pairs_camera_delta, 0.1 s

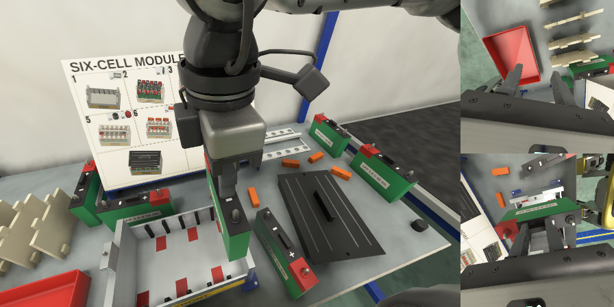R -10 35 255, -1 74 68, 30 65 -70, 28. L -408 106 215, 0 74 67, 18 -66 73, 50. Base. Head -17 43. Camera 440, 0 -74 -68

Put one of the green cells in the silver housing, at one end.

R: position x=+1 y=+15 z=+14 rotation rx=-0.1 ry=-0.3 rz=+0.2 grip=-28 | L: position x=+0 y=+0 z=+0 | base forward=+0 left=+0 turn_left=+0.0
